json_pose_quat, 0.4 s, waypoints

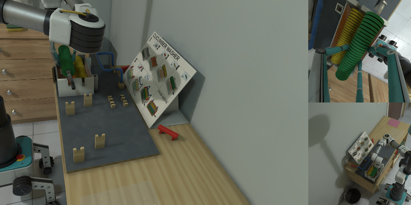R 340 -19 124, 10 -1 -99, -99 5 -10, 56, tips 0 -45 199, 25 15 198, -25 16 198. Base. Camera 245 -1051 635, 42 71 -57, 90 -41 16
{"arm": {"position": [0.340, -0.019, 0.124], "rotation": [0.034, -0.689, 0.723, -0.039], "gripper": 0.056, "thumb": [0.000, -0.045, 0.199], "index": [0.025, 0.015, 0.198], "middle": [-0.025, 0.016, 0.198]}, "base": [0.000, 0.000, 0.000]}

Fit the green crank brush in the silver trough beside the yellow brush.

{"arm": {"position": [0.340, -0.020, 0.093], "rotation": [0.035, -0.689, 0.723, -0.040], "gripper": 0.041, "thumb": [0.000, -0.022, 0.195], "index": [0.021, 0.001, 0.195], "middle": [-0.020, 0.000, 0.195]}}
